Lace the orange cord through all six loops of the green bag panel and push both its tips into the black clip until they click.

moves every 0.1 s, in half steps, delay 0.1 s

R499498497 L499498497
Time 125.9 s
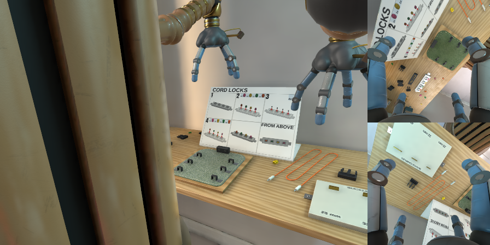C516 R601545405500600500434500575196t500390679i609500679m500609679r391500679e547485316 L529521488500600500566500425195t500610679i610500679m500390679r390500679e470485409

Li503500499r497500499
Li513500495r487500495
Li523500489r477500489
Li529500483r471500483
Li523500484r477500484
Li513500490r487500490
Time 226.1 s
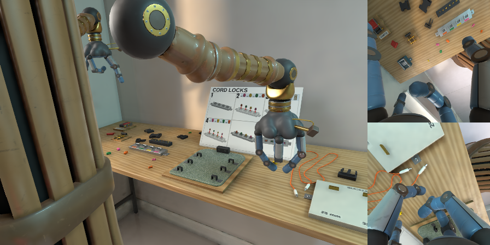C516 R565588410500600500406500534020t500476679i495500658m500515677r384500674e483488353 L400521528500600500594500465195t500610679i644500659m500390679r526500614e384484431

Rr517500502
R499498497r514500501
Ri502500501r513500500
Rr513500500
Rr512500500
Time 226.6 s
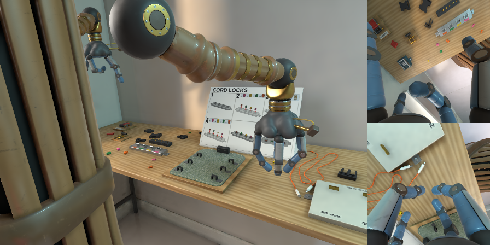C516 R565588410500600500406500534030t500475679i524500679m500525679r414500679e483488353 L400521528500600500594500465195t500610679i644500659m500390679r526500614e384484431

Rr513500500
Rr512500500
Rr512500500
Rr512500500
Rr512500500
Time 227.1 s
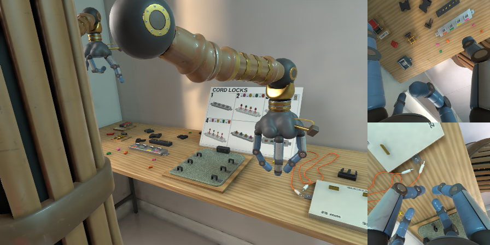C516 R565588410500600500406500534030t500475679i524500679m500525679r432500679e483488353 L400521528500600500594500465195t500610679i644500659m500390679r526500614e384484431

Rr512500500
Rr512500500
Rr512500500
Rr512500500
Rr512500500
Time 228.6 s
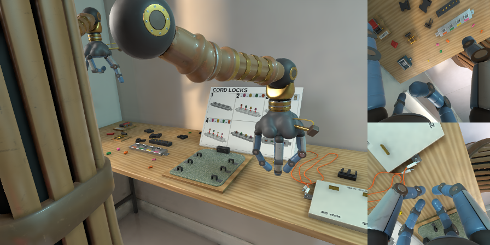C516 R565588410500600500406500534030t500476679i525500679m500525679r475500679e483488353 L400521528500600500594500465195t500610679i644500659m500390679r526500614e384484431

hold
Rt500498501i503500501m500502501r497500501
Rt500481506i517500506m500519506r483500506
Rt500455508i567500506m500549508r433500506
Rt500438503i605500486m500571501r395500486
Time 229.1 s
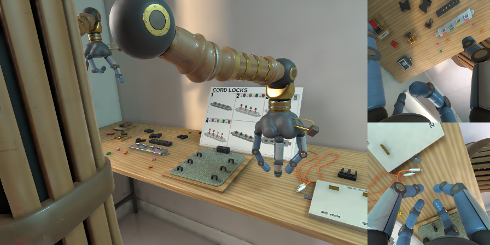C516 R565588410500600500406500534052t500464683i535500683m500535683r465500683e483488353 L400521528500600500594500465195t500610679i644500659m500390679r526500614e384484431

Rt500442496i598500472m500565494r402500472
Rt500459492
Rt500476494
Ri508500493m500507498r491500493
Ri504500497
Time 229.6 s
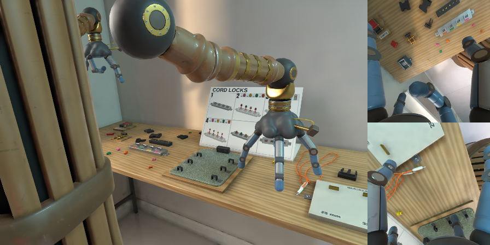C516 R565588410500600500406500534196t500390679i643500659m500608679r357500659e483488353 L400521528500600500594500465195t500610679i644500659m500390679r526500614e384484431

Rt500501500i502500499
Rt500502500
hold
hold
hold
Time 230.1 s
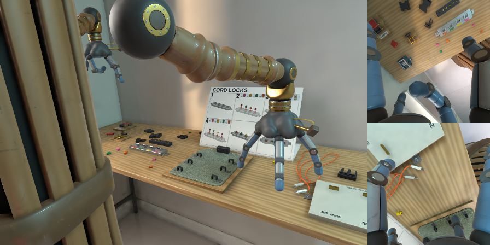C516 R565588410500600500406500534196t500390679i646500657m500610679r354500657e483488353 L400521528500600500594500465195t500610679i644500659m500390679r526500614e384484431

hold
hold
hold
hold
hold
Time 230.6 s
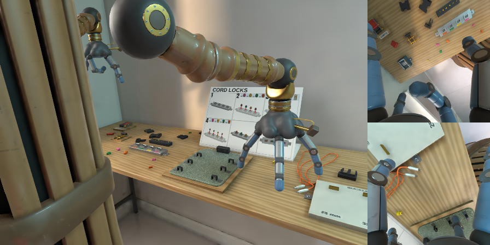C516 R565588410500600500406500534196t500390679i646500658m500610679r354500657e483488353 L400521528500600500594500465195t500610679i644500659m500390679r526500614e384484431

hold
hold
hold
hold
hold
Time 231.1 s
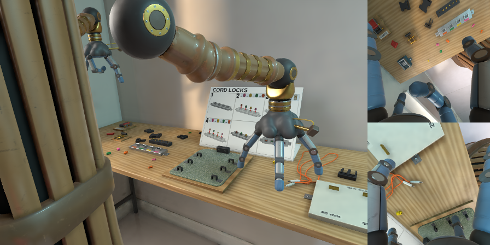C516 R565588410500600500406500534196t500390679i646500658m500610679r354500657e483488353 L400521528500600500594500465195t500610679i644500659m500390679r526500614e384484431

hold
hold
hold
hold
hold
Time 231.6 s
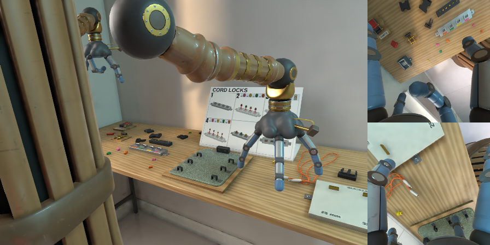C516 R565588410500600500406500534196t500390679i646500658m500610679r354500657e483488353 L400521528500600500594500465195t500610679i644500659m500390679r526500614e384484431

hold
hold
hold
hold
hold
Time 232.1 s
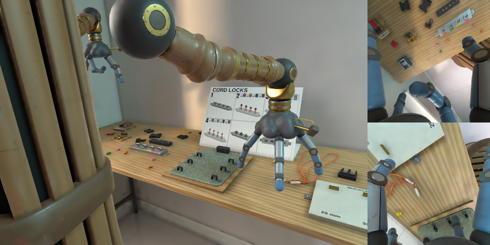C516 R565588410500600500406500534196t500390679i646500658m500610679r354500657e483488353 L400521528500600500594500465195t500610679i644500659m500390679r526500614e384484431

hold
hold
hold
hold
hold
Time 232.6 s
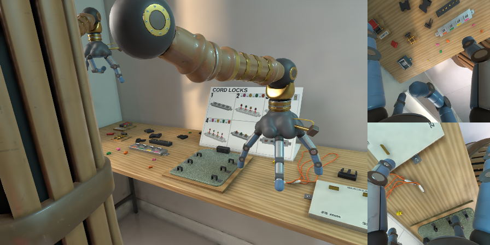C516 R565588410500600500406500534196t500390679i646500658m500610679r354500657e483488353 L400521528500600500594500465195t500610679i644500659m500390679r526500614e384484431

hold
hold
hold
hold
hold
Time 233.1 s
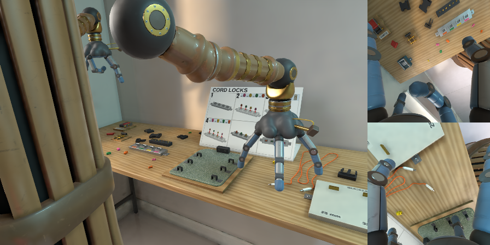C516 R565588410500600500406500534196t500390679i646500658m500610679r354500657e483488353 L400521528500600500594500465195t500610679i644500659m500390679r526500614e384484431

hold
hold
hold
hold
hold
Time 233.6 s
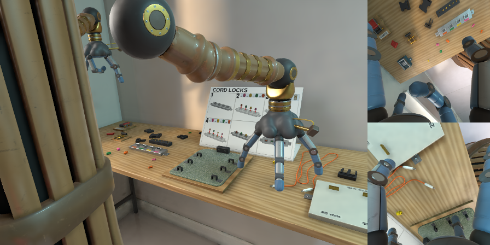C516 R565588410500600500406500534196t500390679i646500658m500610679r354500657e483488353 L400521528500600500594500465195t500610679i644500659m500390679r526500614e384484431

hold
hold
hold
hold
hold
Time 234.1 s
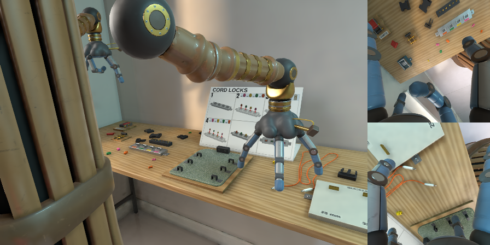C516 R565588410500600500406500534196t500390679i646500658m500610679r354500657e483488353 L400521528500600500594500465195t500610679i644500659m500390679r526500614e384484431

hold
hold
hold
hold
hold
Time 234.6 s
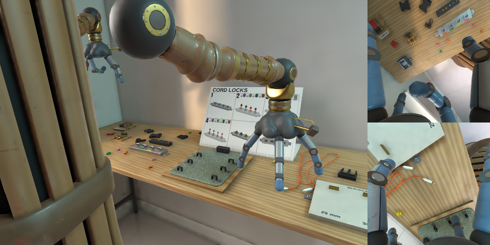C516 R565588410500600500406500534196t500390679i646500658m500610679r354500657e483488353 L400521528500600500594500465195t500610679i644500659m500390679r526500614e384484431

hold
hold
hold
hold
hold
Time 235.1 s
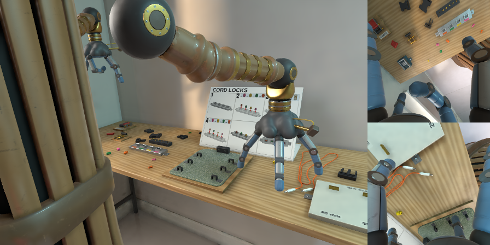C516 R565588410500600500406500534196t500390679i646500658m500610679r354500657e483488353 L400521528500600500594500465195t500610679i644500659m500390679r526500614e384484431

hold
hold
hold
hold
hold
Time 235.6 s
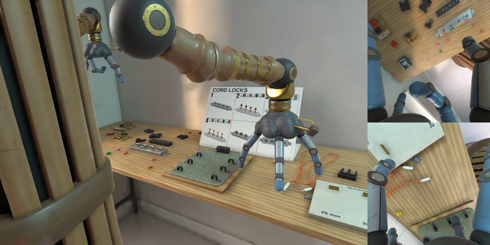C516 R565588410500600500406500534196t500390679i646500658m500610679r354500657e483488353 L400521528500600500594500465195t500610679i644500659m500390679r526500614e384484431

hold
hold
hold
hold
hold
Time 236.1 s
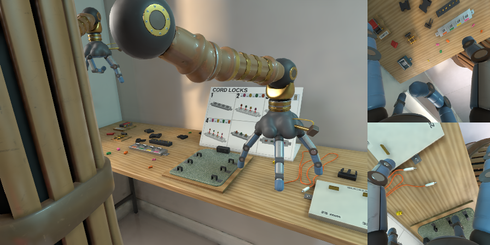C516 R565588410500600500406500534196t500390679i646500658m500610679r354500657e483488353 L400521528500600500594500465195t500610679i644500659m500390679r526500614e384484431

hold
hold
hold
hold
hold
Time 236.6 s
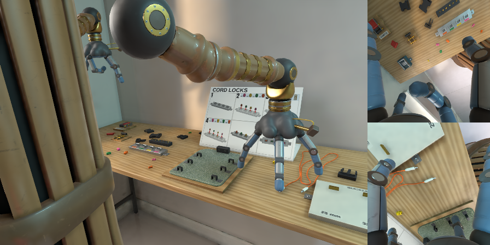C516 R565588410500600500406500534196t500390679i646500658m500610679r354500657e483488353 L400521528500600500594500465195t500610679i644500659m500390679r526500614e384484431

hold
hold
hold
hold
hold
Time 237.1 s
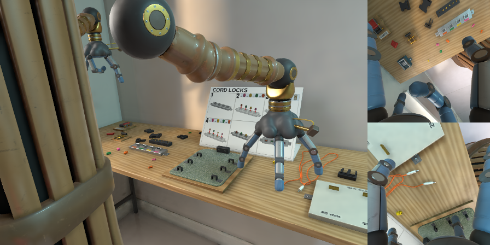C516 R565588410500600500406500534196t500390679i646500658m500610679r354500657e483488353 L400521528500600500594500465195t500610679i644500659m500390679r526500614e384484431

hold
hold
hold
hold
hold
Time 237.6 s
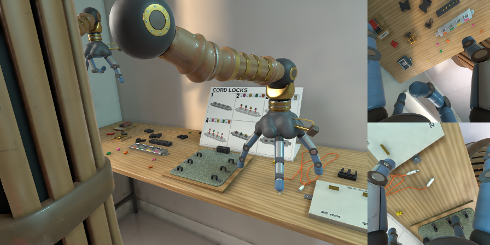C516 R565588410500600500406500534196t500390679i646500658m500610679r354500657e483488353 L400521528500600500594500465195t500610679i644500659m500390679r526500614e384484431

hold
hold
hold
hold
hold
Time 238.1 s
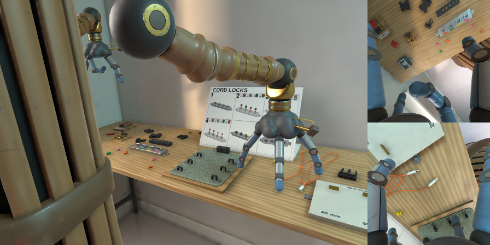C516 R565588410500600500406500534196t500390679i646500658m500610679r354500657e483488353 L400521528500600500594500465195t500610679i644500659m500390679r526500614e384484431

hold
hold
hold
hold
hold
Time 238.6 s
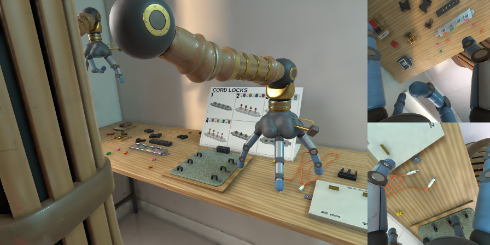C516 R565588410500600500406500534196t500390679i646500658m500610679r354500657e483488353 L400521528500600500594500465195t500610679i644500659m500390679r526500614e384484431

hold
hold
hold
hold
hold
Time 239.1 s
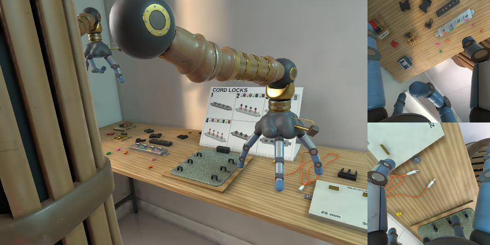C516 R565588410500600500406500534196t500390679i646500658m500610679r354500657e483488353 L400521528500600500594500465195t500610679i644500659m500390679r526500614e384484431

hold
hold
hold
hold
hold
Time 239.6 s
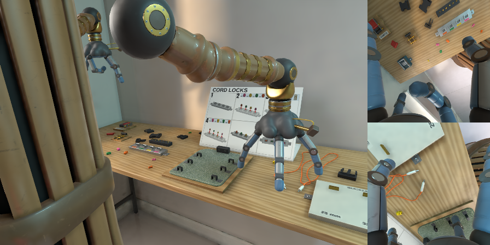C516 R565588410500600500406500534196t500390679i646500658m500610679r354500657e483488353 L400521528500600500594500465195t500610679i644500659m500390679r526500614e384484431

hold
hold
hold
hold
hold
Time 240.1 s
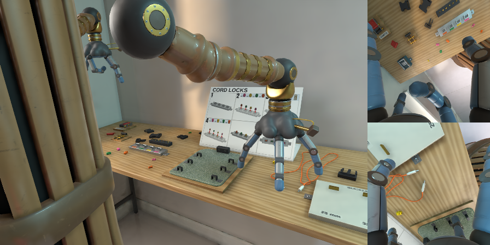C516 R565588410500600500406500534196t500390679i646500658m500610679r354500657e483488353 L400521528500600500594500465195t500610679i644500659m500390679r526500614e384484431

hold
hold
hold
hold
hold
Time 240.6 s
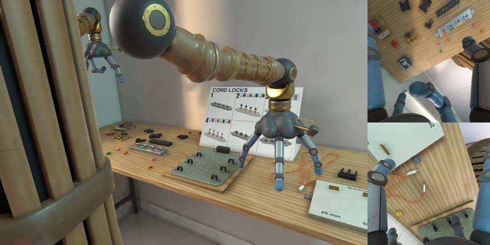C516 R565588410500600500406500534196t500390679i646500658m500610679r354500657e483488353 L400521528500600500594500465195t500610679i644500659m500390679r526500614e384484431

hold
hold
hold
hold
hold
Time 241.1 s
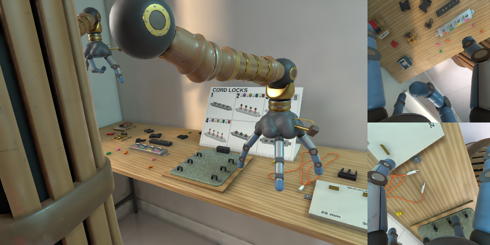C516 R565588410500600500406500534196t500390679i646500658m500610679r354500657e483488353 L400521528500600500594500465195t500610679i644500659m500390679r526500614e384484431

hold
hold
hold
hold
hold
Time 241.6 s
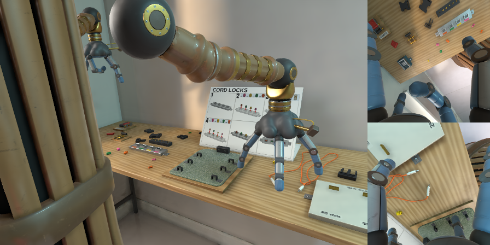C516 R565588410500600500406500534196t500390679i646500658m500610679r354500657e483488353 L400521528500600500594500465195t500610679i644500659m500390679r526500614e384484431

hold
hold
hold
hold
hold
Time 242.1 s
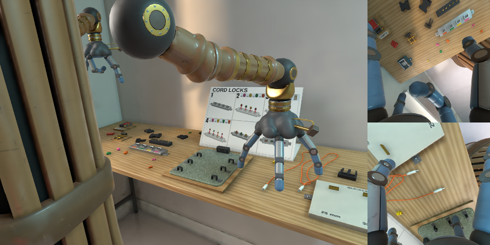C516 R565588410500600500406500534196t500390679i646500658m500610679r354500657e483488353 L400521528500600500594500465195t500610679i644500659m500390679r526500614e384484431

hold
hold
hold
hold
hold
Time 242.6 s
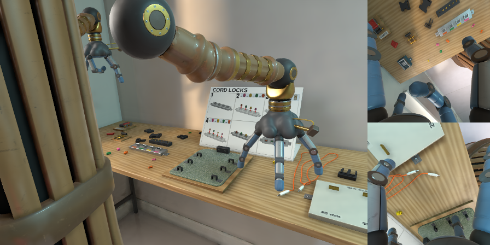C516 R565588410500600500406500534196t500390679i646500658m500610679r354500657e483488353 L400521528500600500594500465195t500610679i644500659m500390679r526500614e384484431

hold
hold
hold
hold
hold
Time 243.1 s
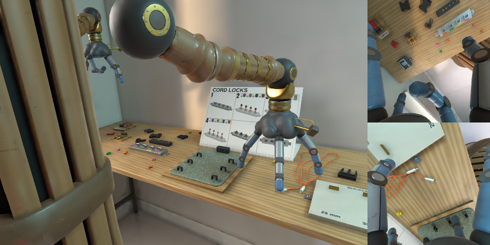C516 R565588410500600500406500534196t500390679i646500658m500610679r354500657e483488353 L400521528500600500594500465195t500610679i644500659m500390679r526500614e384484431

hold
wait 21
R499500497500506500500t500505500m500495500
R499502497500510500500t500510500m500489500
R501502496500516500500t500512500m500489500
R502502494500520500500t500510500m500490500
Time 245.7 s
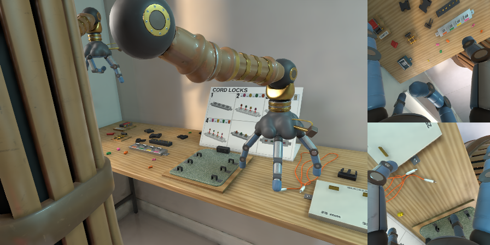C516 R565588410500600500408500539185t500398679i646500658m500602680r354500657e483488353 L400521528500600500594500465195t500610679i644500659m500390679r526500614e384484431

R500504494500522500500t500507500m500490500
R500504494500522500500t500505500m500490500
R500502494500522500500t500505500m500490500
R501502496500522500500t500506500m500490500
R501504496500520500500t500507500m500490500
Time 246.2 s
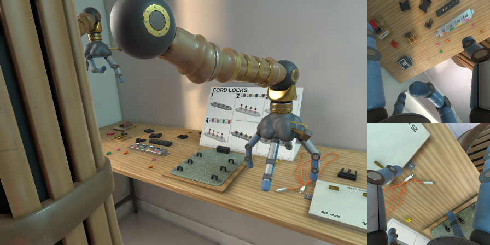C516 R566589409500600500419500558158t500409679i646500658m500587679r354500657e483488353 L400521528500600500594500465195t500610679i644500659m500390679r526500614e384484431

R502504494500520500500t500508500m500489500
R500502494500522500500t500508500m500489500
R500502494501522498500t500507500m500489500
R502504494501522498500t500507500m500489500
R501504496502522501500t500508500m500488500
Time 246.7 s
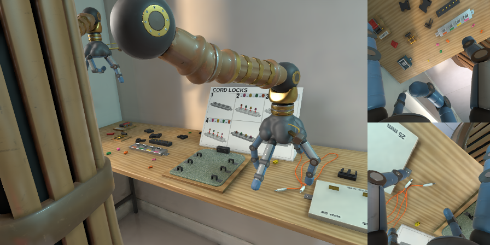C516 R566591408501600500433501574130t500421679i646500658m500571679r354500657e483488354 L400521528500600500594500465195t500610679i644500659m500390679r526500614e384484431

R501502496502520501500t500508500m500488500
R502502494500520500500t500509500m500488500
R500504494500522500500t500511500m500487500
R500504494500522500500t500512500m500487499
R502502494500522500500t500512499m500487493
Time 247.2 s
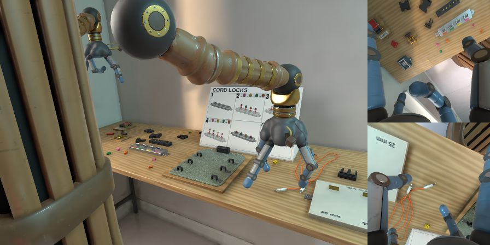C516 R567592407500600500450500587097t500436679i646500658m500552679r354500657e483488354 L400521528500600500594500465195t500610679i644500659m500390679r526500614e384484431

R502502494500522500500t500513499m500487488
R502502494500522500500t500512500m500489487
R502502494500520500500t500511497m500488490
R501502496500516500500t500511491m500488494
R501502496500512500500t500511488m500489498
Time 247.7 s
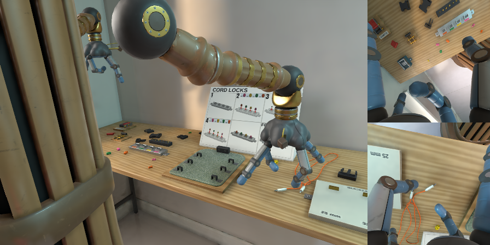C516 R568593406500600500469500595058t500455677i646500658m500533664r354500657e484488355 L400521528500600500594500465195t500610679i644500659m500390679r526500614e384484431

Rt500512488m500489499
Rt500511493m500495500
Rm500495500
Rt500505499m500497500
Rt500504500
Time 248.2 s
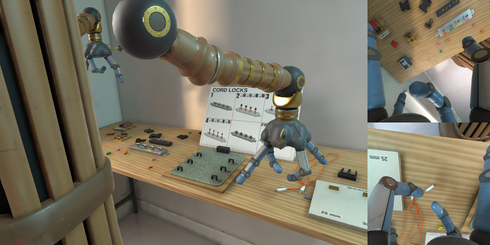C516 R568593405500600500472500596030t500472663i646500658m500521663r354500657e484488355 L400521528500600500594500465195t500610679i644500659m500390679r526500614e384484431

Rt500504500
Rt500506500
Rt500506500
Rt500501499m500498499
Rt500503497i498500502m500494496r504500503
